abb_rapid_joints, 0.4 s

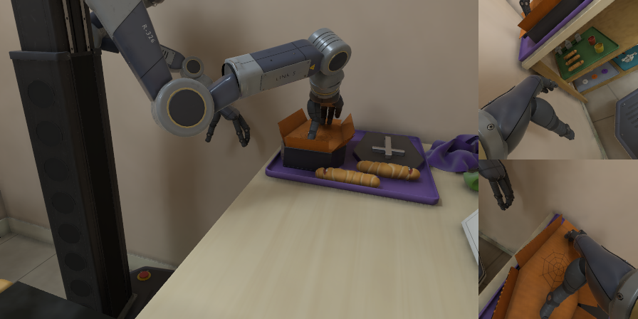R joints -12 34 -24 71 41 -77 -47, 465 100 849, -2 1 -100, 15 99 1, 96, tips 15 -36 107, 21 130 107, 4 131 108, -13 131 105, -31 125 83. L joints 0 -54 19 119 40 -35 -39, 209 260 762, 0 0 -100, -100 9 0, 96, tips 15 12 123, 21 -106 124, 4 -106 125, -13 -107 122, -28 -104 102. Torso joints 609. Base. Camera 423 -705 1102, -16 91 -38, 98 18 2
T_ROB_R: MoveAbsJ [-11.6,34.1,-24.0,71.1,41.4,-77.0,-46.6], vmax, fine, tool0;
T_ROB_R: g_MoveTo 96.0;
T_ROB_R: Set_thumb [14.7,-35.8,106.8];
T_ROB_R: Set_index [20.9,130.1,106.9];
T_ROB_R: Set_middle [4.3,130.9,107.7];
T_ROB_R: Set_ring [-12.7,130.8,104.6];
T_ROB_R: Set_little [-30.7,125.0,83.5];
T_ROB_L: MoveAbsJ [0.3,-54.3,18.6,118.9,40.4,-34.7,-38.8], vmax, fine, tool0;
T_ROB_L: g_MoveTo 96.0;
T_ROB_L: Set_thumb [15.0,12.0,123.1];
T_ROB_L: Set_index [21.1,-105.7,124.2];
T_ROB_L: Set_middle [4.0,-106.2,125.3];
T_ROB_L: Set_ring [-12.6,-106.9,121.5];
T_ROB_L: Set_little [-28.2,-104.4,102.2];
Set_torso [609.1];
Set_base [0.0,0.0,0.0];

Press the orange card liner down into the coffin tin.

T_ROB_R: MoveAbsJ [-11.7,34.1,-24.0,70.5,41.7,-76.8,-47.3], vmax, fine, tool0;
T_ROB_R: Set_thumb [14.3,-36.1,106.6];
T_ROB_R: Set_index [20.8,129.3,106.7];
T_ROB_R: Set_middle [4.2,130.6,108.0];
T_ROB_R: Set_ring [-12.6,130.4,104.1];
T_ROB_R: Set_little [-30.6,125.0,83.6];
T_ROB_L: MoveAbsJ [0.2,-54.3,18.6,118.9,40.4,-34.7,-38.7], vmax, fine, tool0;
Set_base [0.2,-0.1,0.0];
